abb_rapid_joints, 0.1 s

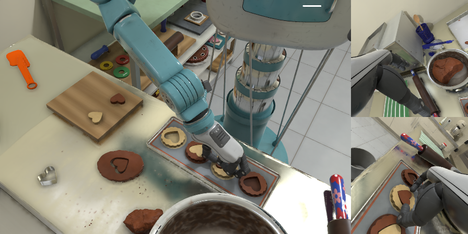R joints 43 34 -74 87 62 -35 -18, 431 -79 10, -1 6 -100, 46 89 5, 21, tips 17 22 106, 17 71 108, 6 44 63. L joints 79 9 -50 101 37 -115 59, 512 38 407, 0 0 -100, -100 0 0, 96, tips 15 12 123, 21 -106 124, 4 -106 125. Torso joints 361. Base. Camera 848 -120 640, -65 -12 -75, -21 98 3
T_ROB_R: MoveAbsJ [43.1,33.7,-73.6,86.5,62.0,-35.0,-17.8], vmax, fine, tool0;
T_ROB_R: g_MoveTo 21.1;
T_ROB_R: Set_thumb [16.9,21.7,106.1];
T_ROB_R: Set_index [16.7,71.4,107.9];
T_ROB_R: Set_middle [6.3,44.3,62.8];
T_ROB_L: MoveAbsJ [78.7,9.4,-50.1,100.5,36.8,-115.0,58.7], vmax, fine, tool0;
T_ROB_L: g_MoveTo 96.0;
T_ROB_L: Set_thumb [15.2,12.0,123.1];
T_ROB_L: Set_index [21.2,-105.7,124.2];
T_ROB_L: Set_middle [4.1,-106.2,125.3];
Set_torso [361.3];
Set_base [0.0,0.0,0.0];

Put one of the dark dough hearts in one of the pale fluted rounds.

T_ROB_R: MoveAbsJ [43.4,34.5,-73.2,88.3,61.5,-36.0,-16.6], vmax, fine, tool0;
T_ROB_R: g_MoveTo 25.7;
T_ROB_R: Set_thumb [16.4,17.7,106.6];
T_ROB_R: Set_index [16.2,75.9,107.9];
T_ROB_R: Set_middle [6.3,43.8,64.3];
